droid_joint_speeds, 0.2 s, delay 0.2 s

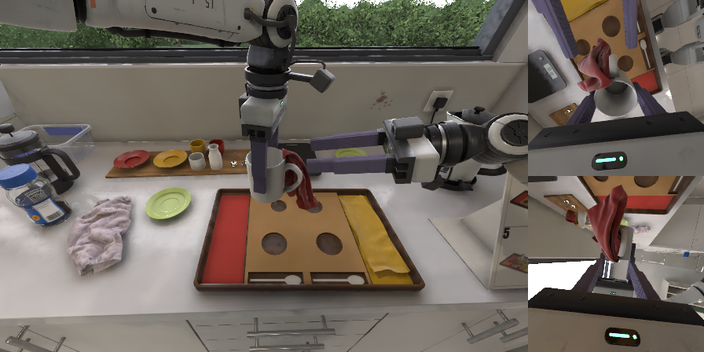R joints 46 65 -35 114 126 -47 136, 476 -118 254, 30 92 -26, -95 31 0, 64. L joints 128 -6 -126 63 -38 80 123, 499 -26 194, 1 1 -100, -95 31 0, 78. Torso joints 335. Base. Head -3 39. Camera 156 -5 465, 78 -4 -63, -5 -100 0

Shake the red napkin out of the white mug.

[0.06, -0.08, -0.07, 0.01, -0.11, 0.04, 0.08, 0.50, 0.00, 0.00, 0.00, 0.00, 0.00, 0.00, 0.00, 0.47, 0.000, 0.000, 0.000, 0.00, 0.00, 0.00]
